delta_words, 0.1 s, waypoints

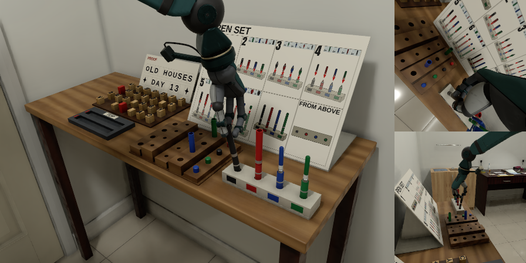R 38 331 593, -8 88 -46, 57 42 71, 10, tips 13 35 123, 23 57 125, 5 64 125. Camera 1257, -3 48 87, 100 7 0

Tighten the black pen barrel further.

R left 5 down 4 near 4 tipaway 2 cw 9 tipleft 1 close 10t503511497i500497499m501492498
